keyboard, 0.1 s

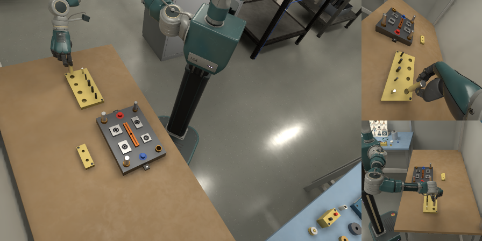R -325 857 826, 0 100 0, 18 0 -98, 12, tips 15 32 124, 24 59 126, 6 59 125, -10 40 60, -21 40 54. Base. Camera 980, 18 81 55, 98 -21 0

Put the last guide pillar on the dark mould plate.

> d9 r16 s13 e1 x12 thumb 1 1 0 index 0 -1 0 ring 0 1 -1
